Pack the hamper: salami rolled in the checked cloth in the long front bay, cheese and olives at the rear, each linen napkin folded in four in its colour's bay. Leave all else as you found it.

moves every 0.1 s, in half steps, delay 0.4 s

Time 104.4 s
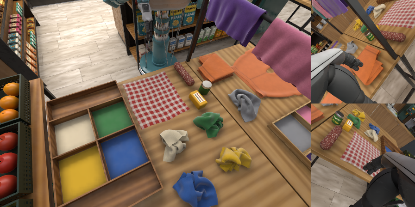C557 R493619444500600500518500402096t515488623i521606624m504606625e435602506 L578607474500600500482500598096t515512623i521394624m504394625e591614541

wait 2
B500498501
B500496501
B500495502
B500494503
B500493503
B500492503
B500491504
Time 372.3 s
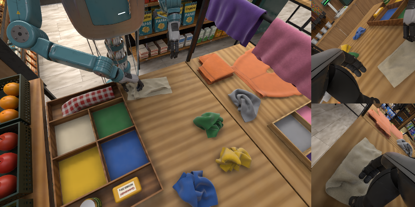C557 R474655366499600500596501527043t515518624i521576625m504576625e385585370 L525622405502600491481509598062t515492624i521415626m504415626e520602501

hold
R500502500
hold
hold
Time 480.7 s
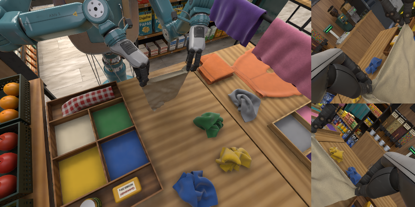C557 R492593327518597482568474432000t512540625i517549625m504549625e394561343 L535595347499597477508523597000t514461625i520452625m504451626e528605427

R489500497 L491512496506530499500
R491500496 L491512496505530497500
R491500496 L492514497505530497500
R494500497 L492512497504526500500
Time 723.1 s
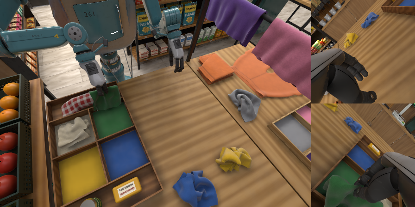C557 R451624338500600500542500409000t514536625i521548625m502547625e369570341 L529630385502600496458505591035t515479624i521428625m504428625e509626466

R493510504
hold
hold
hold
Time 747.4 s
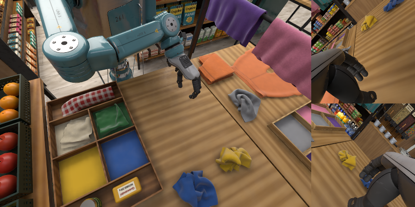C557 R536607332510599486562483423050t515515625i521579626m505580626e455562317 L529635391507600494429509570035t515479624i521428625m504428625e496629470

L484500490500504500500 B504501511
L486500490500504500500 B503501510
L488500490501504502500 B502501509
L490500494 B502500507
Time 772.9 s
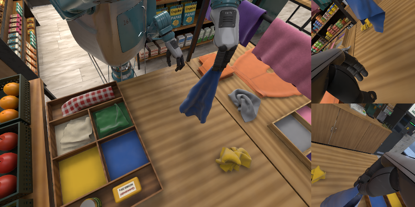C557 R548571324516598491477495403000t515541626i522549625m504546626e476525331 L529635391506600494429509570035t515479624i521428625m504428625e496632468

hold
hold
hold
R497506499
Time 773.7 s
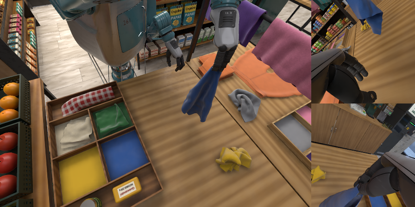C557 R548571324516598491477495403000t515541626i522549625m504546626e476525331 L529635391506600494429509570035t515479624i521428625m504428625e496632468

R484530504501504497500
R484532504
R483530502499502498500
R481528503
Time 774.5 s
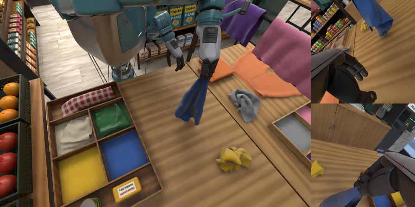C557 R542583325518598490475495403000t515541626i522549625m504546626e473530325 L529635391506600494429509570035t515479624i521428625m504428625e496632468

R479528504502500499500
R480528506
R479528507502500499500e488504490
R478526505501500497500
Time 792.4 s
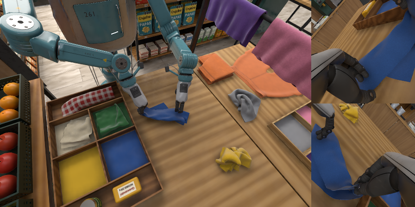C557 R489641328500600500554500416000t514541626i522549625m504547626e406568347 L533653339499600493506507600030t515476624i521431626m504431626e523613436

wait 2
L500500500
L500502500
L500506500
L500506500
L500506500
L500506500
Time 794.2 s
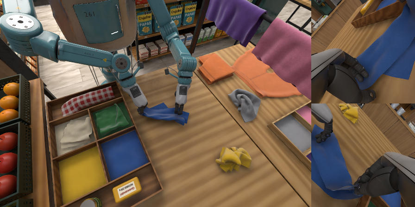C557 R488641328500600500554500416000t514541626i522549625m504547626e406568347 L533656339499600493505507600030t515476624i521431626m504431626e523613436

hold
hold
L501506502
Lt499499500
hold
hold
Lt499499499
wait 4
Lt500495500i500506500m500505500
Lt500496500
Lt500495500i500507500m500506500
Lt500495500i500506500m500506500
Li500506500m500506500
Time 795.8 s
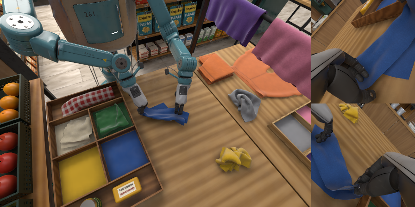C557 R489641328500600500554500416000t514541626i522549625m504547626e406568347 L533656339499600493505507600030t515476624i521431626m504431626e523613436

Lt500495500i500507500m500506500
Lt500495500i500507500m500506500
Lt500494500i500507500m500506500
Lt500494500i500508499m500506500
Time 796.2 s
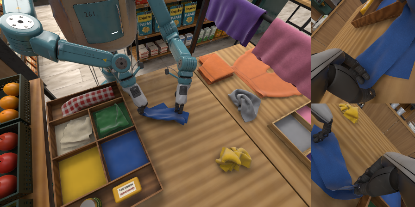C557 R489641328500600500554500416000t514541626i522549625m504547626e406568347 L533656339499600493505507600017t515472625i521440626m504439626e523613436

L500506500t500493499i500507498m500506499
Lt500493499m500506499
Lt500493499
Lt500496499m500501500
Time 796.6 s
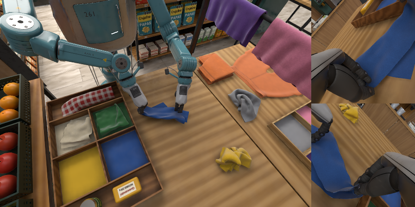C557 R489641328500600500554500416000t514541626i522549625m504547626e406568347 L533656339499600493505507600005t515467625i521448626m504446626e523613436

Lt500492498i500504499m500502499
Lt501488497i499506498m500504498
Lt501486496i499507497
hold
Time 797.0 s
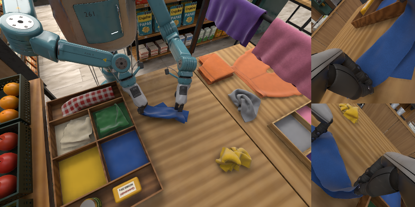C557 R488641328500600500554500416000t514541626i522549625m504547626e406568347 L533656339499600493505508600000t515464625i522453625m504451626e523613436

Lm500504498
hold
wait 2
L501508502
hold
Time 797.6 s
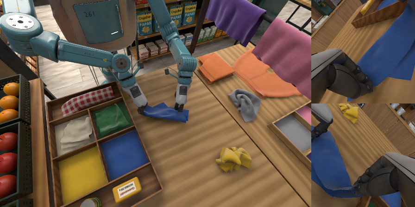C557 R488641328500600500554500416000t514541626i522549625m504547626e406568347 L533656339499600492505508600000t513463625i521457623m504451626e523613436

hold
Lt503482494i499507497m501506497
Lt504473489i498512494m501509495
Lt504473488
hold
Lm502509495
Li498512493
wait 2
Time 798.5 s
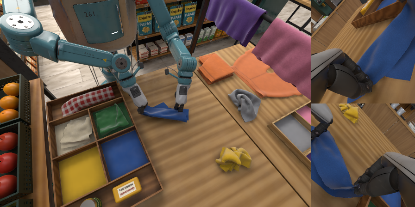C557 R489641328500600500554500416000t514541626i522549625m504547626e406568347 L533656339499600492505508600000t513461624i521458623m503451625e523613436

L498506501
hold
Lm501510495
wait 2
Li498512494
hold
L500500500
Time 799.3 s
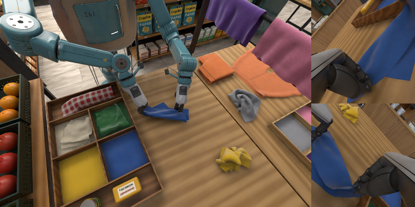C557 R489641328500600500554500416000t514541626i522549625m504547626e406568347 L533656339499600492505508600000t513461624i521457623m503451625e523613436

L501500502i498513493
L502496504
L501490506502498499500
L502484508
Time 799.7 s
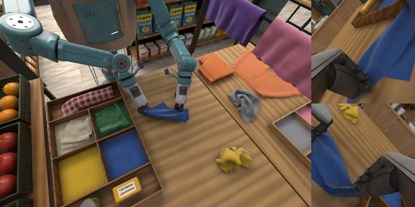C557 R489641328500600500554500416000t514541626i522549625m504547626e406568347 L533656339499600493505507600000t512461624i520457623m503451625e523613436

L501482506500498500500t506475489
L501482506500496500500
L501480506
L501482506500498500500
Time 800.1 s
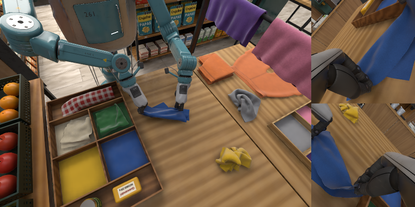C557 R489641328500600500554500416000t514541626i522549625m504547626e406568347 L533654340500600493505507600000t512460624i521458623m503451625e523614437

L501482506500498500500
L500484504500498500500
L502488504502498499500
L501490502
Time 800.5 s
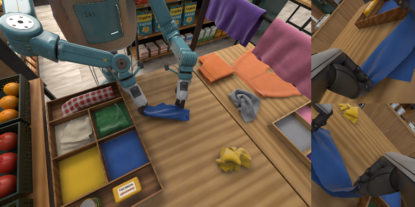C557 R489641328500600500554500416000t514541626i522549625m504547626e406568347 L533650341500600493503507600000t512460624i521458623m503451625e524614438

hold
hold
hold
hold
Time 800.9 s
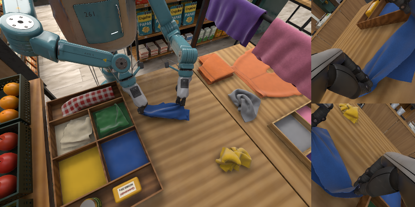C557 R489641328500600500554500416000t514541626i522549625m504547626e406568347 L534648342500600494501506600000t512460624i521458623m503451625e525613439

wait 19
Le482510496
Le466518491
Le460518487
Le469512489
hold
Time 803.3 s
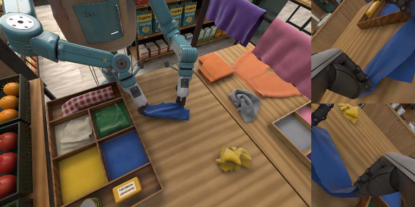C557 R489641328500600500554500416000t514541626i522549625m504547626e406568347 L534647342500600494501506600000t512460624i521458623m502451626e525613439

hold
L500500500
hold
hold
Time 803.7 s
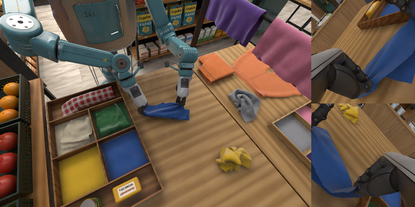C557 R489641328500600500554500416000t514541626i522549625m504547626e406568347 L534647342500600494501506600000t512460624i521458623m502451626e517617436

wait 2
R502494499 L501492502500498500500
R502488499497498499500 L503484505498498501500
R504478500496498497500 L504474507498498501500
R506472499496498497500 L505468509498496501500
R506470499496496497500 L505464506497496499500
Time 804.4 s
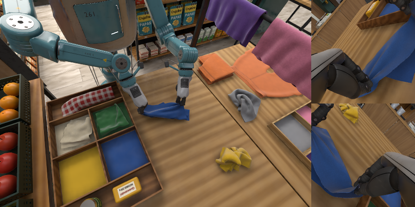C557 R489641328500600500554500416000t514541626i522549625m504547626e406568347 L534647342500600494501506600000t512460624i521458623m502451626e517617436

R504470500496496497500 L506466508499496498500
R504470500496498497500 L505464506500496500500
R506470499496498497500 L504464507498496501500
R506470499497498499500 L504464507498496501500
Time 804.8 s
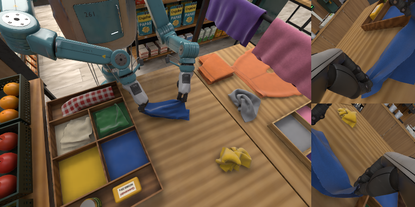C557 R490635327502600497556497417000t514541626i522548625m504547626e405565346 L534640344500600492498508600000t512460624i521458623m502451626e519616437

R504470500497498499500e499478498 L504464507498496501500
R504470500496498497500e499478498 L503464505498496501500
R504470500496498497500 L503464505497496499500
R504470500497498499500 L503464505497496499500
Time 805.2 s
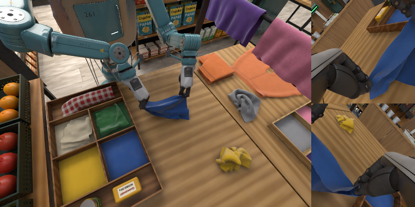C557 R491629327504600495557494418000t514541626i522548625m504547626e404562345 L536633345500600491495509599000t512460624i521458623m502451626e520615437

R503470501497498499500 L505464504497496499500
R503470501496498497500 L505464504497496499500
R502470499 L502464504
R504470500499498498500 L502464504498496501500
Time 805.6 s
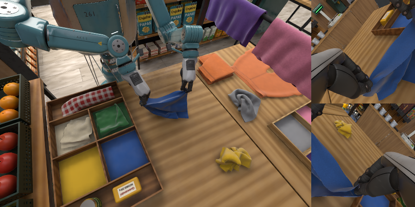C557 R492622327505600493558491419000t514541626i522548625m504547626e404558345 L536625347501599489492511599000t512460624i521458623m502451626e521614436

R503470501497496499500 L504464503498496501500
R503470501496496497500 L504464503497496499500
R503468501e497478499 L504462503497498499500
R503470501 L504462503497498499500
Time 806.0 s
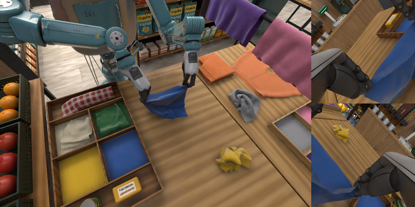C557 R492616327506599491558489420000t514541626i522548625m504547626e403556345 L537618347501599488490512599000t512460624i521458623m502451626e523613435

R503470501497498499500 L501464502
R503470501 L501464502498498501500
R501470502499498498500 L501464502498498501500
R501470502499498498500 L503464501
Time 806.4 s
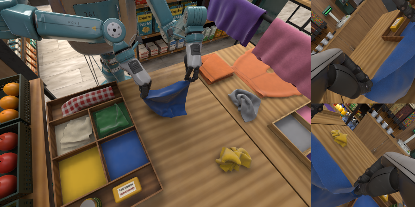C557 R493609327508599490560487421000t514541626i522548625m504547626e402551344 L538609348502599485488515598000t512460624i521458623m502451626e525610433

R500468500497498499500 L503464501497498499500
R501470502497498499500 L501464502
R501472502 L501464502e501486481
R501476502499498498500 L502470499498498501500
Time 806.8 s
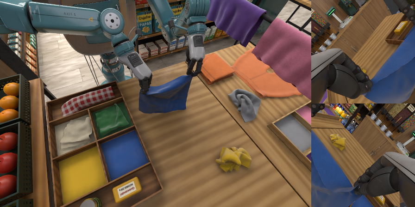C557 R494603327509599488561485422000t514541626i522548625m504547626e402549344 L538602348502599484486516598000t512460624i521458623m502451626e526608431

R500482500 L500480500
R500490500499500498500 L500488500
hold
hold
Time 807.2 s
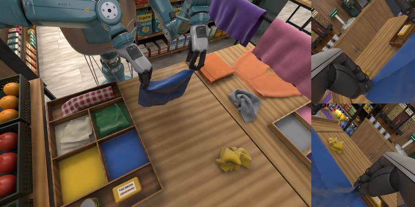C557 R494596328510599487562483423000t514541626i522548625m504547626e401545344 L538594348502598483485517597000t512460624i521458623m502451626e527604426

hold
hold
hold
hold
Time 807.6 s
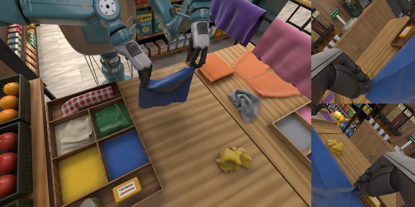C557 R494595328511598486561482423000t514541626i522548625m504547626e400545344 L538592348502598483485518597000t512460624i521458623m502450626e527603426

hold
hold
hold
hold
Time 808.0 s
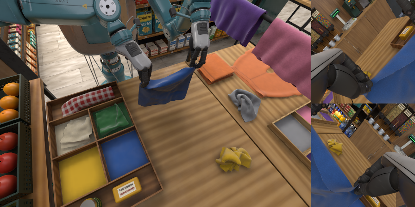C557 R494595328511598486561482423000t514541626i522548625m504547626e400545344 L538592348502598483485518597000t512460624i521458623m502450626e527603426

hold
hold
hold
hold
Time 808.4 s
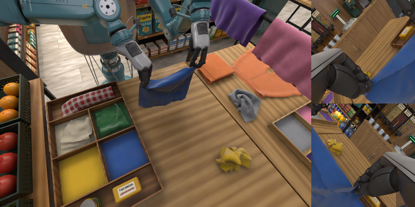C557 R494595328511598486561483423000t514541626i522548625m504547626e400545344 L538592348502598483485518597000t512460624i521458623m502450626e527603426

hold
hold
hold
hold
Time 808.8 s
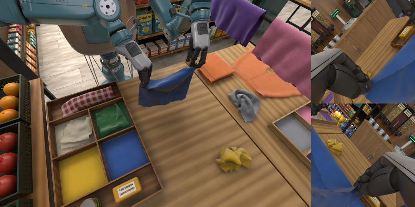C557 R494595328511598486561483423000t514541626i522548625m504547626e400545344 L538592348502598483485518597000t512460624i521458623m502450626e527603426

hold
hold
hold
hold
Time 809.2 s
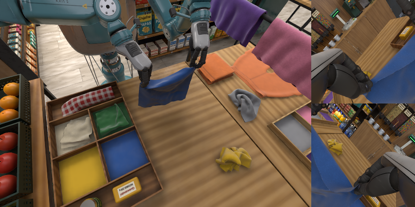C557 R494595328511598486561483423000t514541626i522548625m504547626e400545344 L538592348502598483485518597000t512459624i521458623m502450626e527603426

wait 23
R500502500e501492502 L500502500
R501508497500496500500 L503508501
R502514495500490500500 L503514501502500499500
R503524492501486502500 L503520501
R501528493501482502500 L503524501502500499500
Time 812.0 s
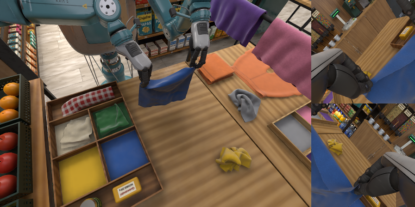C557 R494595328511598487561483423000t514541626i522548625m504547626e400544344 L538592348502598482485518597000t512459624i521458623m502450626e527603426

R500528496501482502500 L502524504502500499500
R499524498501482502500 L498522505
R497520504 L497516511502502499500
R496518509 L495514516
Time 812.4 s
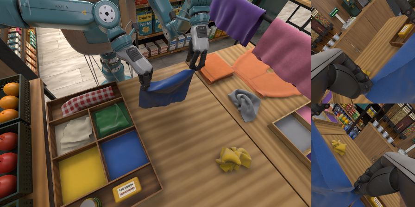C557 R494600326511599488569484429000t514541626i522548625m504547626e399547343 L539596348503599484485517597000t512459624i521458623m502450626e527605428

R493514517 L493512522501500502500
R490514523501500502500 L491512525
R487514527 L489512526503500501500
R486512530 L489512526
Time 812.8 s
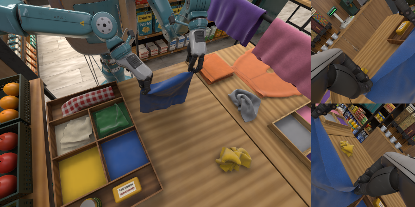C557 R494604327511599489574484435000t514541626i522548625m504547626e397550343 L538600351503599485486516598000t512459624i521458623m502450626e526607431

R486512530503498501500e492498497 L489512526
R485514528 L490514523
R489514526501502502500 L491514523503498501500
R490516523 L491514521
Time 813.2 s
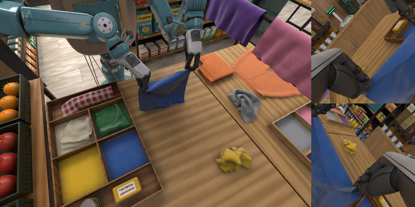C557 R491607333511599490574485435000t514541626i522548625m504547626e396551342 L536603356502599486485515598000t512459624i521458623m502450626e525611435

R490516523501502502500 L491514521503498501500
R490516523503504501500 L492516520502498499500
R491516521501504502500 L492516520502496499500
R491516523501502502500 L490516519
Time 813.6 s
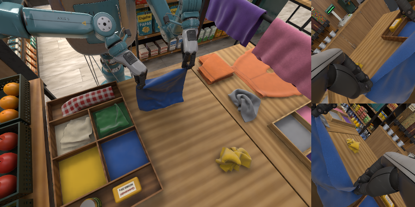C557 R489610338510599491574486434000t514541626i522548625m504547626e395552342 L534606361502599487484514598000t512459624i521458623m502450626e524614439

R490518523501502502500 L490516519503498501500
R489518522501504502500 L490516519503498501500
R489518522501504502500 L492516520503498501500
R491516521501502502500e505502502 L491516518503498501500
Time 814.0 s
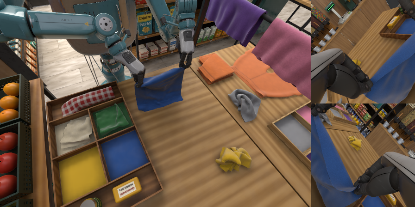C557 R487613343509599491573487432000t514541626i522548625m504547626e395553342 L532609365503599488482513598000t512459624i521458623m502450626e523616443

R493514517501502502500 L492514515
R495510512 L494512510500498500500
R497506506 L498506505
R499502503
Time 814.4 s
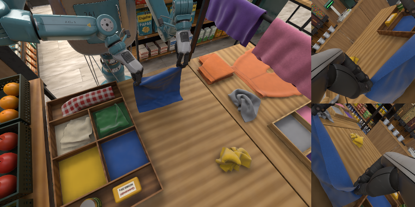C557 R484617347508599492571489431000t514541626i522548625m504547626e396556342 L530612369503599489481511598000t512459623i521458623m502450626e521618447

hold
hold
hold
hold
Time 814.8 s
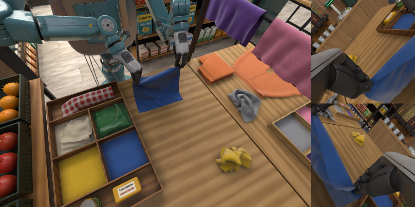C557 R483619350507599492571489430000t514541626i522548625m504547626e396556342 L529614371503599490480511597000t512459623i521458623m502450626e520620450

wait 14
R497504504501502502500 L497504504
R496508509503504501500 L496508509
R493512517503504501500 L492512515503498501500
R491516521501504502500 L491516521
R491518521501504502500 L489518522503496501500
R491518523504504503500 L491518521503496501500
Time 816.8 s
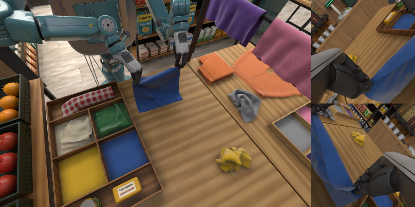C557 R483619350507599492570490429000t514541626i522548625m504547626e397556342 L529614372503599490480511597000t512459623i521458623m502450626e520620450

R490518523504504503500 L491518521504498503500
R490518523503506501500 L491518521504498503500
R489518522501506502500 L489518522504498500500
R491518521502504504500e511506503 L491518521504498500500
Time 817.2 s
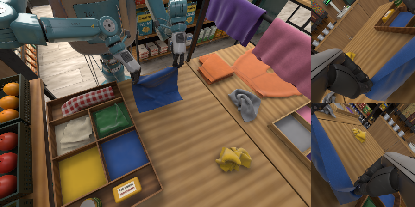C557 R481623355506600494568492427000t514541626i522548625m504547626e398560343 L527618376502600491478509597000t512459623i521458623m502450626e517622456

R493514517504504503500e508502503 L491514518503498501500
R495510512 L495510512
R497506506 L497506506500498500500
R499502503
